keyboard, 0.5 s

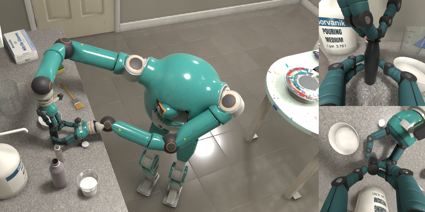R -350 1114 837, 0 100 0, 85 0 -53, 19, tips 0 -17 146, 12 19 146, -12 19 146. L -343 1187 836, -97 15 -21, -22 -1 98, 31, tips 0 24 145, 12 -24 147, -12 -25 147. Camera 1246, 8 75 66, 100 -10 0

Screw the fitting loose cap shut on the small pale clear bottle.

R> r12 q9 z25 thumb 0 -15 0 index 0 10 0 middle 0 11 0 L> d7 r1 w1 z23 thumb 0 13 1 index 0 -10 0 middle 0 -10 0
